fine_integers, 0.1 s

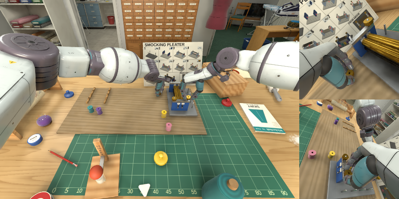R 737 -206 130, 0 0 -100, 44 90 0, 16, tips 22 39 153, 34 75 155, 9 75 154. L 894 -60 30, 0 0 -100, -94 34 0, 17, tips 22 -39 153, 34 -78 155, 9 -76 154. Base. Head 0 41. Camera 193 0 584, 75 0 -66, 0 -100 0
73713,-20639,13013,7034,30584,49,1584,2231,3858,15306,3354,7476,15501,899,7487,15398,89428,-5971,2986,-18019,25734,-28,1734,2163,-3923,15332,3396,-7774,15469,914,-7621,15427,0,0,0,-1,7223

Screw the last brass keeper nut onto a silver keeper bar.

73711,-20647,13030,7034,30585,49,50,2424,5225,14876,3158,6478,15188,899,7090,15299,89421,-5968,5829,-18014,25728,-36,239,2247,-5017,15031,3287,-7110,15292,896,-7292,15293,3,1,0,-1,7244
